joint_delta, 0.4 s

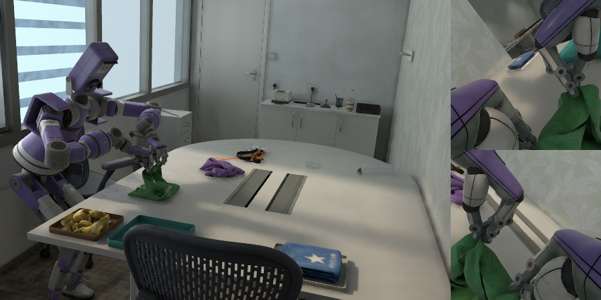R joints 97 50 -75 132 32 -63 56, 494 -46 135, 24 14 -96, 82 49 28, 0, tips 15 50 122, 27 49 125, 4 46 125, -13 47 121. L joints 111 54 -90 131 32 -54 63, 502 61 134, 24 -15 -96, -82 49 -29, 0, tips 14 -37 125, 19 -51 126, 4 -48 125, -12 -47 122. Torso joints 331. Base. Camera 1403 -1876 782, -27 93 -26, 95 30 6

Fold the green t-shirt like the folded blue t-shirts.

R461510457531442500524500t503516492i492487494m500493497r500500500 L448506479533440484519501t504473489i500518493m501506497r500500500
